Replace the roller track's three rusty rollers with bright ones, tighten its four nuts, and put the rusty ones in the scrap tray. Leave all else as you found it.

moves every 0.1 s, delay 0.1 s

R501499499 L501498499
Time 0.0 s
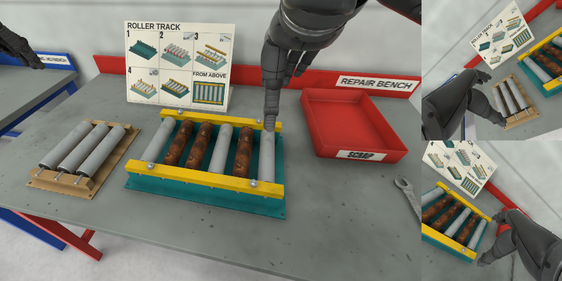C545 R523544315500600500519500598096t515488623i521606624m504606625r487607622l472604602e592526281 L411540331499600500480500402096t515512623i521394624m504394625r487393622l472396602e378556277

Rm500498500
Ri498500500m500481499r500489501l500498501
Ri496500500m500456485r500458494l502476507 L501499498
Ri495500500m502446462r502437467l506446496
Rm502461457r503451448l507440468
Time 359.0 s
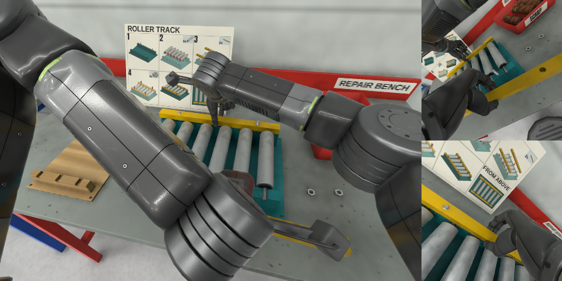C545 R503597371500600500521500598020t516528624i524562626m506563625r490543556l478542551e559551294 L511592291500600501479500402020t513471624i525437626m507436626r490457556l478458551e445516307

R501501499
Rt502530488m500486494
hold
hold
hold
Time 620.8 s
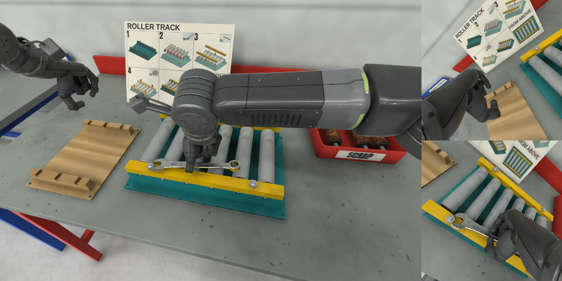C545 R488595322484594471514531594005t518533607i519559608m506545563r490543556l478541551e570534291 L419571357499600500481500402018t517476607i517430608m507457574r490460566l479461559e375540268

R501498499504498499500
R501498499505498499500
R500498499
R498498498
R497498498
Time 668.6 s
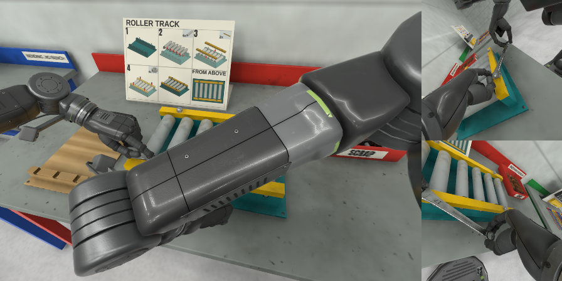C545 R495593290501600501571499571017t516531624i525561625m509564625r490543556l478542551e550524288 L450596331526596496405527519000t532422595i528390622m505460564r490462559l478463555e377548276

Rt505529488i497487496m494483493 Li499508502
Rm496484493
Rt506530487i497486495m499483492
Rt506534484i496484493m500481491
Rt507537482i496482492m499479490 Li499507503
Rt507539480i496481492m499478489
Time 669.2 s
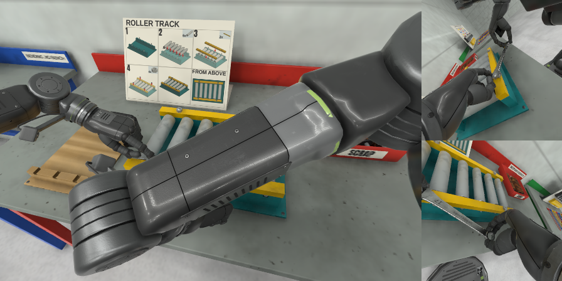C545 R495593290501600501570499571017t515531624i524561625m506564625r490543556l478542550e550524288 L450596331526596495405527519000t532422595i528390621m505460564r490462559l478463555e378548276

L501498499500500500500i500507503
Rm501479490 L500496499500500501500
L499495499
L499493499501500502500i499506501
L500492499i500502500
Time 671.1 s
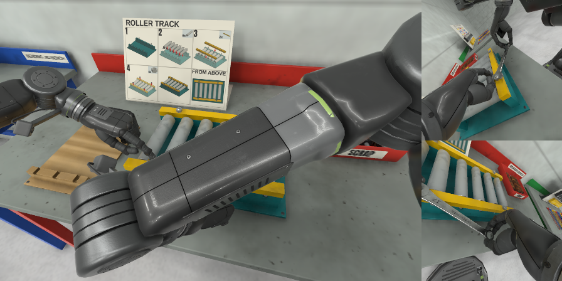C545 R495593290501600500571499571016t518532624i527562625m507562625r490543556l478542550e550524288 L450593332525597496405526519000t532422595i528391621m505460564r490462559l478463555e377547276

R499498500505499505500
R501499499505500505500
R502499498504500505500
R502498498504500505500
R501498498504500504500
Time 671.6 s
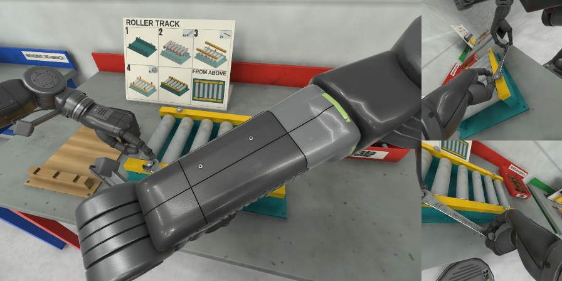C545 R495593290495600507570499571017t514531624i522561625m508564625r490543556l478542550e552523288 L450593331525597496405526519000t532422595i528391621m505460564r490462559l478463555e378547275

hold
hold
hold
Rt508538481i498480492m497478489
hold
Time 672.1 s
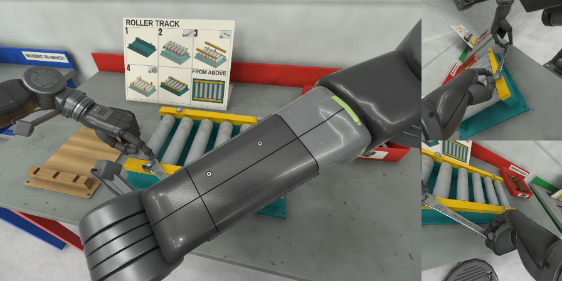C545 R495593290490599510570499571017t514531624i522561625m509564625r490543556l478542550e553523288 L450593331525597496405526519000t532422595i528391621m505460564r490462559l478463555e378547275

hold
Rt507533486i498485494m493481491
Rt506528488i498487495m494483492
R501499499t507530488i498486495m496482492
Rt508534485i497484494m499481491
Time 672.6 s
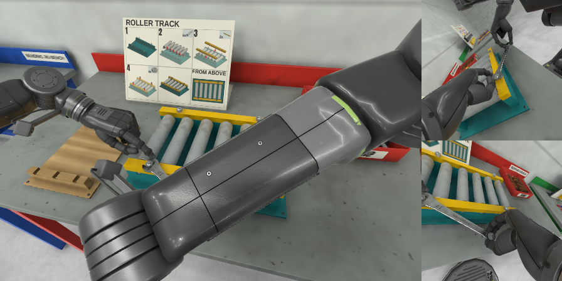C545 R495593290490599510570499571017t514531624i524561625m506564625r490543556l478542550e553523288 L450593332525597496405526519000t532422595i528391621m505460564r490462559l478463555e378547275

Rt508538482i497482493m498479490
Rt508540480i497482492m498478489
R501499499499500499500t508536483i497484493m498480490
R500498499496500496500t508533485i497486494m498482491
R499498500494499494500t507531487i497487495m498483492
R499498500493499493500t507529488i497488496m499484493
R501499499495499495500t507528489
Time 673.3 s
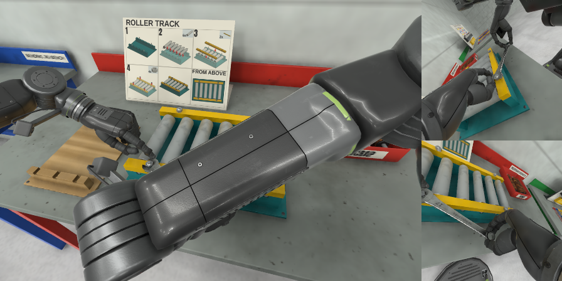C545 R495592290496600504569499572017t515530624i524561625m507564625r490543556l478542550e552523288 L450593331525597496405526519000t532422595i528391621m505460564r490462559l478463555e378547275

R503499497t507527489i498488496
R506499496499500499500t507526490m499485493
R508498495t506526490i498488496
R509498494i498489496
R508499494
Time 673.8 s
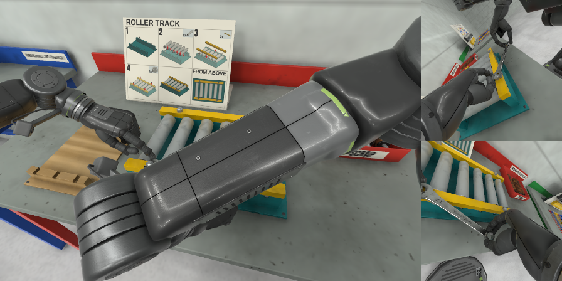C545 R496592289500600501568500573017t517530624i524561625m507564625r490543556l478542550e552523288 L450593331525597496405526519000t532422595i528391621m505460564r490462559l478463555e378547275

R508499495t504525490
R508499495
R506499496
R505499497
hold
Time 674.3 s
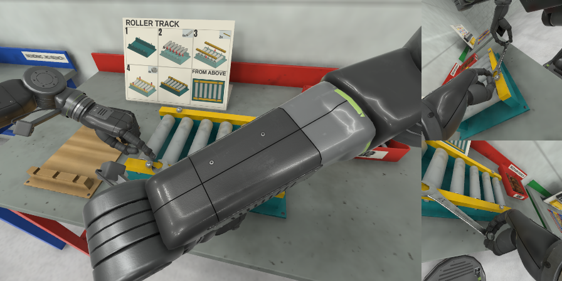C545 R499592287500600501568499573017t517530624i525561625m506563625r490543556l478542550e554523288 L450593332525597496405526519000t532422595i528391621m505460564r490462559l478463555e377547275

R502498498
hold
R501499499
hold
Rt502525491m499487494
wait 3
R503498502500498500500
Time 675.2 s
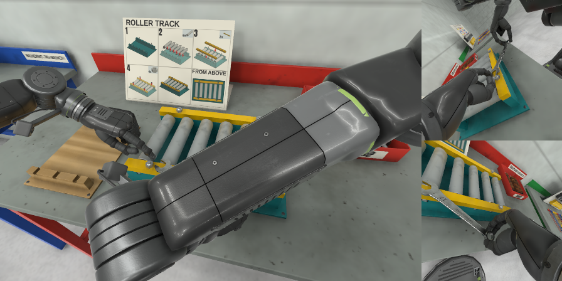C545 R500592287500600501568499573017t517530624i524561625m506563625r490543556l478542550e555523288 L450593332525597496405526519000t532422595i528391621m505460564r490462559l478463555e378547275

R506497504500496500500t502525491
R508497505500494500500
R508497505500494500500
R508497508500492500500
R509497512500491500500
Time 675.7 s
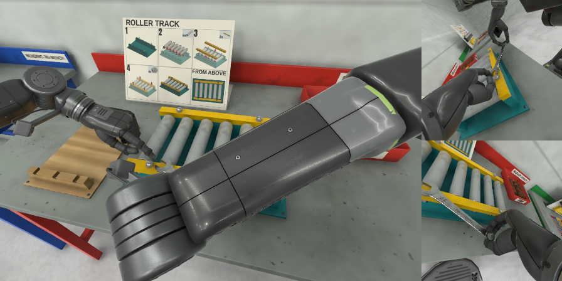C545 R503591290500600500562499578017t517530624i524561625m506563625r490543556l478542550e559523288 L450593332525597496405526519000t532422595i528391621m505460564r490462559l478463555e377547275

R511498514500490500500e519492495
R511499514501489500500
R510498513501489500500t501525491i498490497
R509499513500489500500
R509499514500489500500
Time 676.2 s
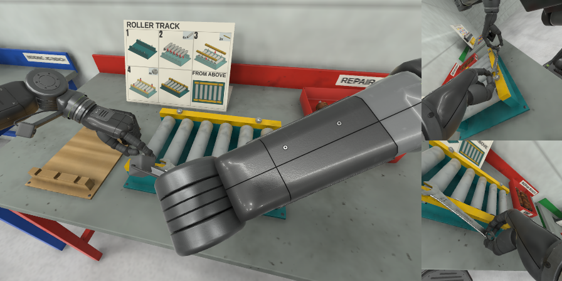C545 R508592298500600501546499589017t517530624i524562625m506563625r490543556l478542550e570521287 L450594332525597496405526519000t532422595i528391621m505460564r490462559l478463555e378547276

R510499514500489500500
R508498516500489500500
R506497517500489500500
R505498519501488500500
R505499519501488500500e516502495
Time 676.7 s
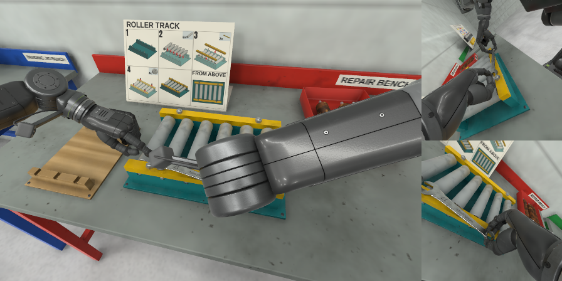C545 R511591306501600500527500596017t517530624i524562625m506563625r490543556l478542550e581523285 L450594332525597496405526519000t532422595i528391621m505460564r490462559l478463555e377547276

R505499519500488500500t500525491i498489496
R505498519500488500500
R505498518501488501500
R506500517501489501500
R505499516500490500500
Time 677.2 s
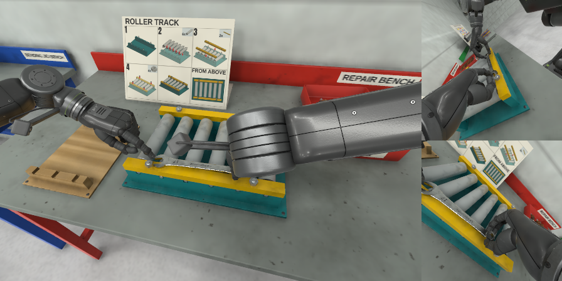C546 R513590316500600501505499600017t516530624i524562625m506563625r490543556l478542550e589524281 L449592331525597496405526519000t532422595i528391621m505460564r490462559l478463555e377547275

R502499514500490500500
R500499513500491500500
R499499514501491500500e504502499
R499498515501491500500
R499497515500491501500
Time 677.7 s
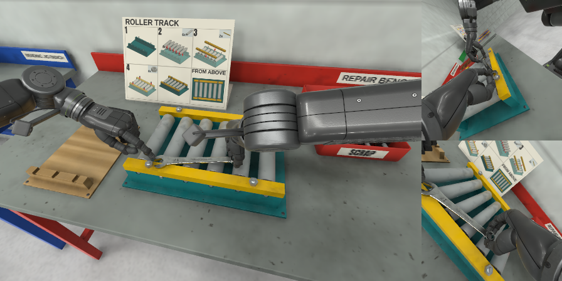C545 R514591324501600501488499599017t516530624i524562625m506563625r490543556l478542550e593528281 L449593331525597496405526519000t532422595i528391621m505460564r490462559l478463555e377547275

R499498514500491501500
R499498515501491500500t499525491
R498498516501491500500
R497498517500491500500
R496499517500491500500
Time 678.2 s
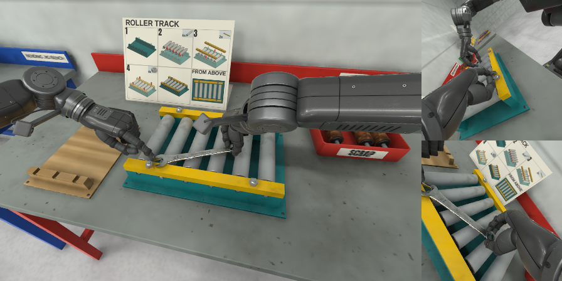C545 R512590333500600501472499596017t515530624i524562625m506563625r490543556l478542550e594530281 L449593331525597496405526519000t532422595i528391621m505460564r490462559l478463555e377547275

R496499516500491500500
R497498510501494501500
hold
hold
R501499498500500500500
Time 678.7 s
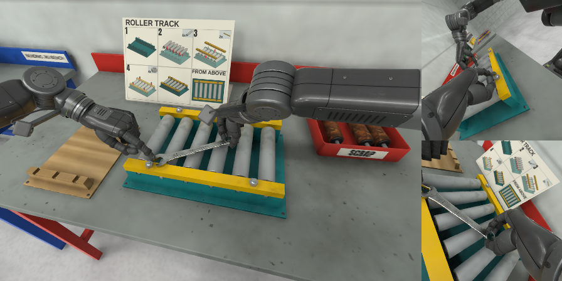C545 R511590339500600501462499592017t515530624i524561625m506563625r490543556l478542550e593533282 L449593331525597496405526519000t532422595i528391621m505460564r490462559l478463555e377547275

hold
hold
hold
R500499498 L501487503
R499499498 L502475508
R498499498 L503469511
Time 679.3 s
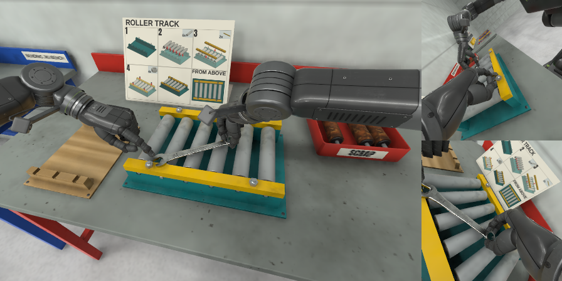C545 R511591339500600501462499593017t515530624i524561625m506563625r490543556l478542550e593533283 L449591332525597496405526519000t532422595i528391621m505460564r490462559l478463555e377547275

R497499498 L503469511
R497499498 L503469511
R497498498e496496501 L503470510e509487510
L502481506
hold
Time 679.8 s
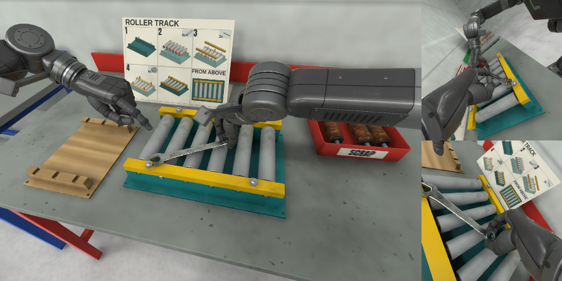C545 R509591338500600501462499593017t515530624i524561625m506563625r490543556l478542550e591532283 L450576338525597496405526519000t532422595i528391621m505460564r490462559l478463555e381542280

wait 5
L501498498
hold
hold
hold
R500499501500497500500
R501499505500495500500
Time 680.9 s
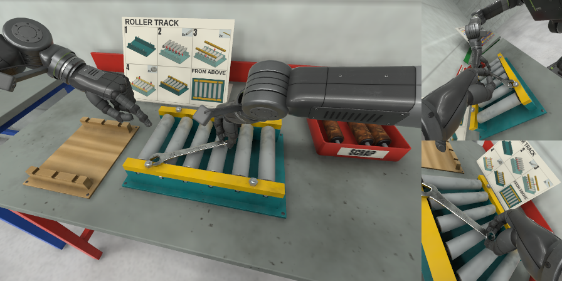C546 R509590338500600501462499593017t515530624i524561625m506563625r490543556l478542550e591531283 L451574339525597496405526519000t532422595i528391621m505460564r490462559l478463555e382540280

R500499507500494500500
R498499508500494500500
R497499505501495500500
R497499500
hold
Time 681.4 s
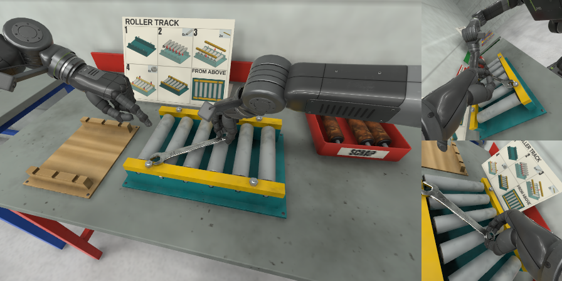C546 R508590342500600501454499589017t515530624i524562625m506563625r490543556l478542550e590533284 L451574339525597496405526519000t532422595i528391621m505460564r490462559l478463555e382540280

hold
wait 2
R501499497500500500500
R501499495500501500500
R502498494
R502498495500501501500
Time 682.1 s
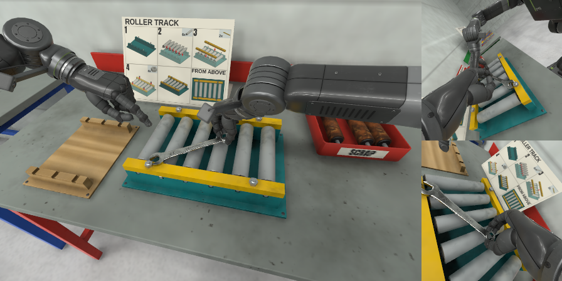C546 R508591341500600501455499589017t515530624i524562625m506563625r490543556l478542550e590533283 L451574339525597496405526519000t532422595i528391621m505460564r490462559l478463555e382540280

R502499495500502501500
R502499495500502500500
R502499494500502500500
R502498493500503500500
R503499493500503500500
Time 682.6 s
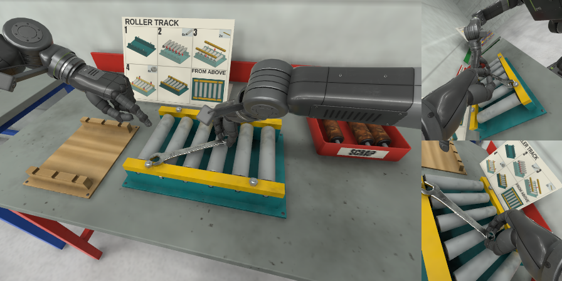C546 R509590339500600501457499590017t515530624i524562625m506563625r490543556l478542550e591533283 L451574339525597496405526519000t532422595i528391621m505460564r490462559l478463555e382540280

R503499493500503500500
R502499495500502500500
R501498496500502500500
hold
R500499497500501500500
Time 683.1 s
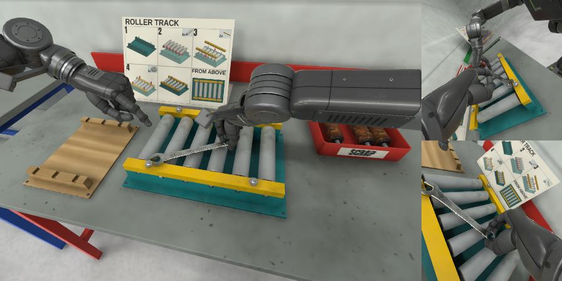C546 R510591337500600501462499593017t515530624i524562625m506563625r490543556l478542550e592532282 L451574339525597496405526519000t532422595i528391621m505460564r490462559l478463555e382540281

R501499497500501500500
R500499497500501500500
R500498499500500500500
R499498501500498500500t501526490i499490497
R499498503500497500500
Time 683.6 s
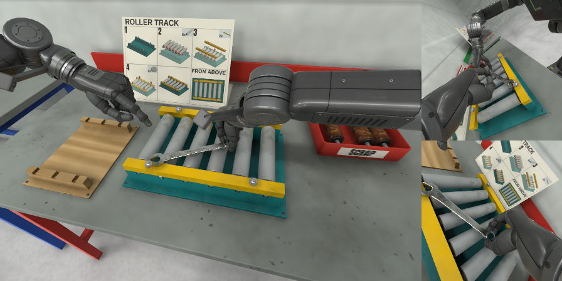C546 R510591336500600501465499594017t515530624i524562625m506563625r490543556l478542550e592532282 L451574339525597496405526519000t532422595i528391621m505460564r490462559l478463555e382540281

R499499502
R499499500500498500500
R499499499
hold
L501499498
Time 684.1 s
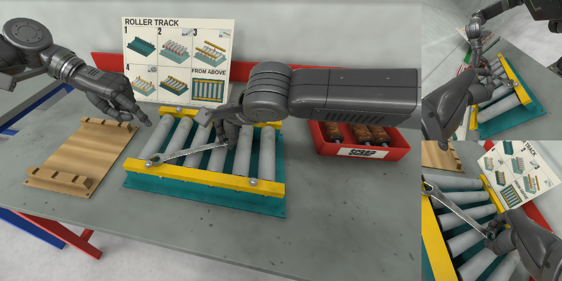C546 R509591337500600500462500592017t515530624i525562625m506563625r490543556l478542550e591532283 L451574338525597496405526519000t532422595i528391621m505460564r490462559l478463555e382540280

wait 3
R501499499502500501500
R503499498504500502500
R503500497505500502500
R503500497505500502500
R503500497504500501500
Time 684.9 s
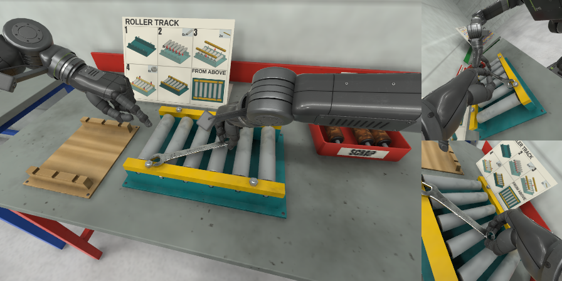C546 R510591337498600504462496592017t515530624i525562625m506563625r490543556l478542550e594533282 L451574338525597496405526519000t532422595i528391621m505460564r490462559l478463555e382540280

R502500497503500501500
R501499498503500501500
R499499500502499500500
R498499502501498500500
R498499502500497500500
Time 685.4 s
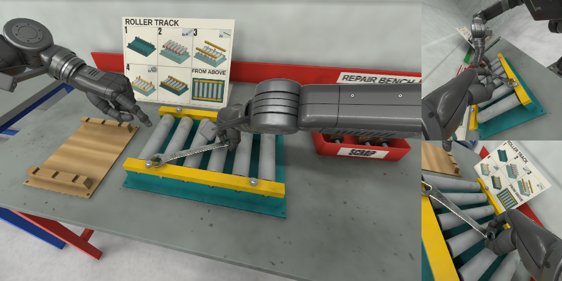C546 R510591337497599510462489592017t515530624i525562625m506563625r490543556l478542550e595534281 L451574338525597496405526519000t532422595i528391621m505460564r490462559l478463555e382540281

R498499501
L501498499
hold
hold
R501498498500499500500
R500498499498499499500
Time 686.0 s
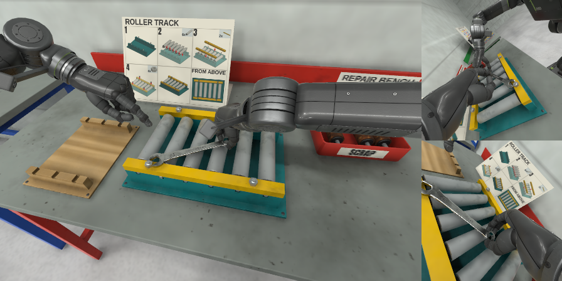C546 R509591338496599510459489591017t515530624i525562625m506563625r490543556l478542550e595534282 L451574339525597496405526519000t532422595i528391621m505460564r490462559l478463555e382540281

R500498500497499499500
R499499500497498499500
R500499498497499499500
R501499496497502499500
R502498494498503499500
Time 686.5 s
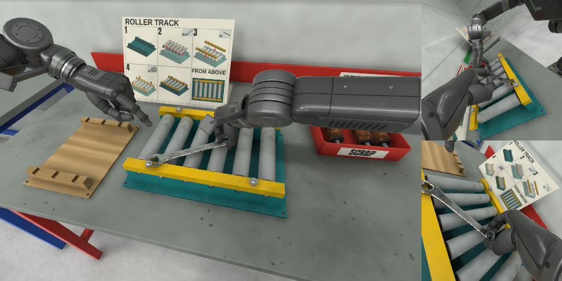C546 R509591338498600505458494590017t516530624i525562625m506563625r490543556l478542550e593534282 L451574339525597496405526519000t532422595i528391621m505460564r490462559l478463555e382540281

R502498493498503499500
R502498494498503500500
R500499495499503500500
R500499495500502500500
R499499495500502500500
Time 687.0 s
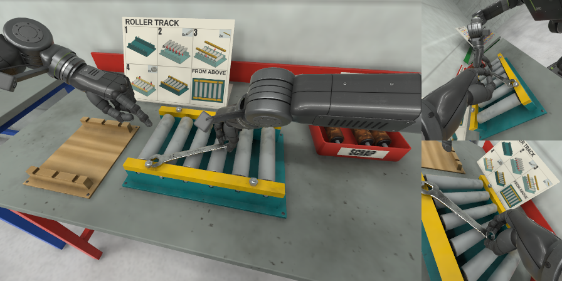C546 R509591336499600502463498593017t516530624i525562625m506563625r490543556l478542550e593533282 L451574339525597496405526519000t532422595i528391621m505460564r490462559l478463555e382540281

hold
R499498499500499500500
R499499501
R498499502501498500500
R498499501501498500500
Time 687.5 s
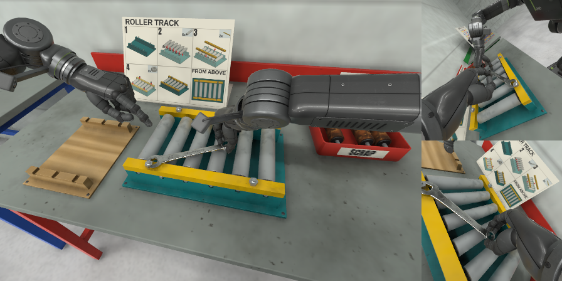C546 R509591335499600502464498593017t516530624i525562625m506563625r490543556l478542550e592533283 L451574339525597496405526519000t532422595i528391621m505460564r490462559l478463555e382540281

R499498499500498500500
hold
R500499498
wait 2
R499498498
R498497498
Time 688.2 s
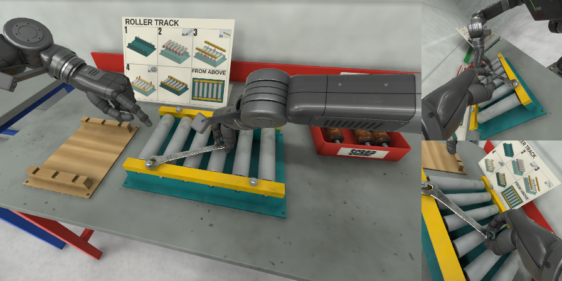C546 R508591335499600502462498592017t516530624i525562625m506563625r490543556l478542550e592533283 L451574339525597496405526519000t532422595i528391621m505460564r490462559l478463555e382540281

R497497497499500500500
R497497496
R497497496
R497497496
R497498497499500499500
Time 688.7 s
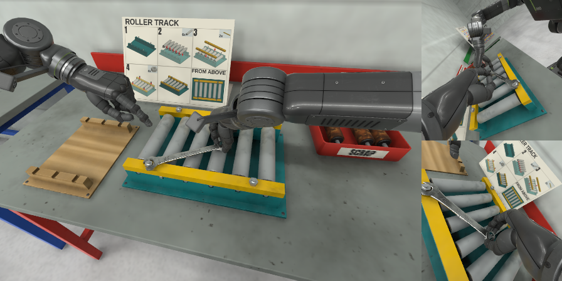C546 R506590334499600501462499593017t516530624i525562625m506563625r490543556l478542550e590532283 L451574339525597496405526519000t532422595i528391621m505460564r490462559l478463555e382540281

hold
R500499499500500500500
hold
hold
hold
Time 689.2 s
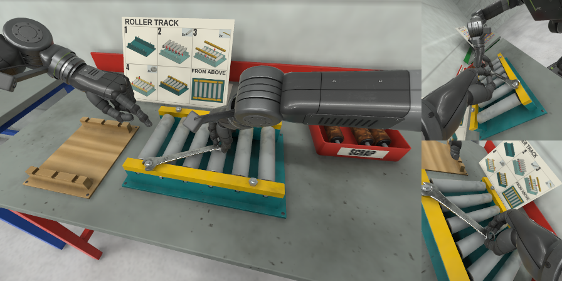C546 R506590334500600500463500593017t515530624i525562625m506563625r490543556l478542550e590532284 L451574338525597496405526519000t532422595i528391621m505460564r490462559l478463555e382540280

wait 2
R501499495500501500500
R503499491500504500500
R503499489500505500500
R503499489500506500500i497489496
R503499489500506500500
